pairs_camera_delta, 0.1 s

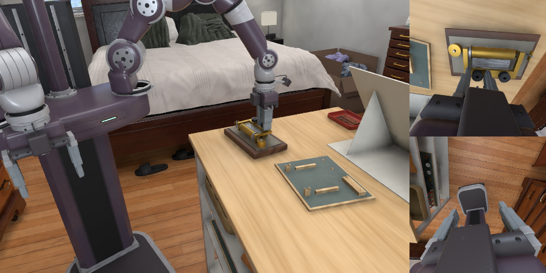R -308 87 589, 7 89 45, -81 31 -49, 94. L 204 -43 998, 7 89 45, -27 -41 87, 32. Base. Camera 505, -7 -89 -45

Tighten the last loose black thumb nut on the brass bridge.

R: position x=+0 y=+0 z=+0 | L: position x=+0 y=+0 z=+0 rotation rx=-1.2 ry=-15.4 rz=-7.7 | base forward=+0 left=+0 turn_left=+0.0
